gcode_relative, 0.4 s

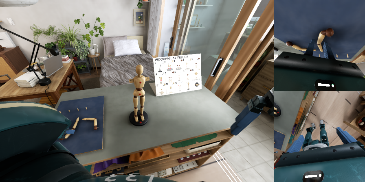R 326 -133 363, 0 0 -100, 0 -100 0, 110. L 186 532 33, 49 11 -86, -21 98 1, 30. Base. Head 31 38. Camera 103 45 571, 67 41 -62, 52 -86 0

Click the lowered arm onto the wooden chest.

T2 G91 G1 X2.5 Y0.4 Z-4.9
